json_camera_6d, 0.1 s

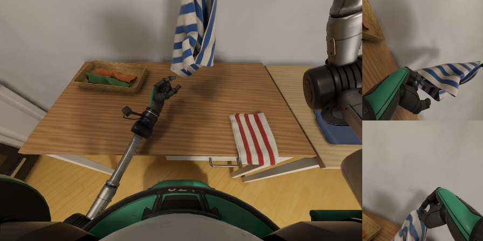R 55 -387 240, -43 4 90, 0 -100 4, 0, tips 13 40 122, 17 54 124, 6 45 63, -10 43 56, -22 41 51. L -24 -146 469, 86 -48 -17, 34 79 -50, 23, tips 15 -21 124, 15 -73 125, 6 -44 74, -10 -40 66, -22 -39 60. Base. Head 0 52. Camera 1306, 0 -53 -85
{"right": {"position": [0.055, -0.387, 0.240], "rotation": [-0.904, -0.015, -0.427, -0.004, -0.999, 0.043], "gripper": 0.000, "thumb": [0.013, 0.040, 0.122], "index": [0.017, 0.054, 0.124], "middle": [0.006, 0.045, 0.063], "ring": [-0.010, 0.043, 0.056], "little": [-0.022, 0.041, 0.051]}, "left": {"position": [-0.024, -0.146, 0.469], "rotation": [-0.377, -0.373, -0.848, 0.343, 0.794, -0.502], "gripper": 0.023, "thumb": [0.015, -0.021, 0.124], "index": [0.015, -0.073, 0.125], "middle": [0.006, -0.044, 0.074], "ring": [-0.010, -0.040, 0.066], "little": [-0.022, -0.039, 0.060]}, "base": [0.000, 0.000, 0.000], "head": [-0.001, 0.906]}

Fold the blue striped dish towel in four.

{"right": {"position": [0.055, -0.392, 0.233], "rotation": [-0.904, -0.015, -0.426, -0.003, -0.999, 0.043], "gripper": 0.000, "thumb": [0.017, 0.053, 0.118], "index": [0.019, 0.042, 0.119], "middle": [0.006, 0.045, 0.063], "ring": [-0.010, 0.044, 0.056], "little": [-0.021, 0.041, 0.051]}, "left": {"position": [0.000, -0.152, 0.459], "rotation": [-0.496, -0.287, -0.820, 0.368, 0.786, -0.497], "gripper": 0.023, "thumb": [0.015, -0.020, 0.124], "index": [0.015, -0.073, 0.125], "middle": [0.006, -0.044, 0.074], "ring": [-0.010, -0.040, 0.067], "little": [-0.021, -0.039, 0.060]}, "base": [0.000, 0.000, 0.000], "head": [0.000, 0.905]}
